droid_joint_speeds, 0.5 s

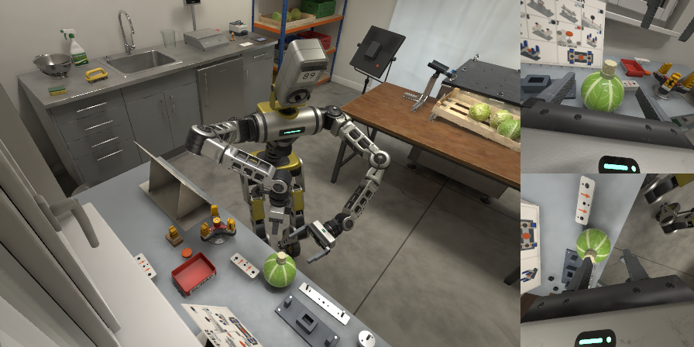R joints 123 40 -124 104 -69 73 173, 438 -187 242, 1 0 -100, -88 48 -1, 56. L joints 78 19 -116 77 -136 -27 34, 498 -103 146, 18 -97 -17, -98 -19 0, 110. Torso joints 391. Base. Camera 1027 -482 1041, -71 27 -65, 32 95 4

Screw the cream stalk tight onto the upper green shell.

[0.00, 0.00, 0.01, 0.00, 0.00, 0.01, 0.00, 0.49, 0.01, 0.04, 0.00, 0.05, 0.00, 0.01, -0.01, 0.00, -0.001, 0.000, 0.000, 0.000]
